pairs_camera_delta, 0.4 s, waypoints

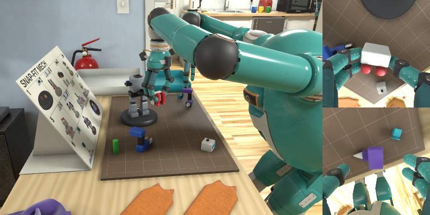R 111 -112 1139, 0 91 40, 25 -39 89, 82, tips 0 -50 145, 12 49 147, -12 48 147. L -7 -42 897, -2 92 39, 69 -27 67, 33, tips 0 24 145, 12 -26 146, -12 -26 146. Base. Camera 1302, 1 -91 -41

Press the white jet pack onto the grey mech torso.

R: position x=+0 y=+0 z=+0 grip=+1 thumb thumb_x=+0 thumb_y=+0 thumb_z=+0 index index_x=+0 index_y=+0 index_z=+0 middle middle_x=+0 middle_y=+0 middle_z=+0 | L: position x=-25 y=-32 z=+11 rotation rx=-0.5 ry=+7.8 rz=+3.9 grip=-15 thumb thumb_x=+0 thumb_y=-31 thumb_z=-14 index index_x=+0 index_y=+25 index_z=-9 middle middle_x=+0 middle_y=+24 middle_z=-9
